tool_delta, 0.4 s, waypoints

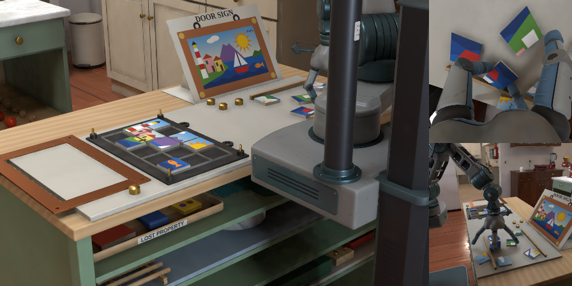R 308 653 1884, 0 100 0, 92 0 39, 51, tips 0 -34 157, 110 0 149, 0 36 157, -111 0 148. Base. Camera 1493, -1 38 92, 100 2 0

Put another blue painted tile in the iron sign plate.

R501500499500500499486t500505499i490500505m500493498r507500504 B500500500
